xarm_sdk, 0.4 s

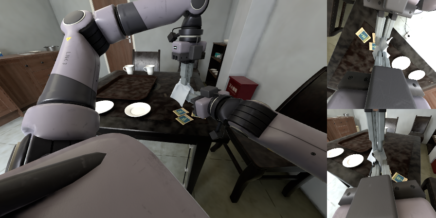R 419 297 897, 29 93 -21, 95 -26 19, 9. L 418 330 943, 1 0 -100, -97 26 -1, 2. Camera 113 70 1080, 52 66 -55, 79 -62 0
right.set_servo_cartesian([418.8, 296.5, 897.3, 138.2, -73.9, 115.4])
right.set_gripper_position(80)
left.set_servo_cartesian([418.0, 330.2, 943.2, -179.7, 0.1, -105.1])
left.set_gripper_position(20)

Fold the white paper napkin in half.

right.set_servo_cartesian([414.6, 297.7, 897.3, 133.8, -72.8, 119.7])
right.set_gripper_position(33)
left.set_gripper_position(26)
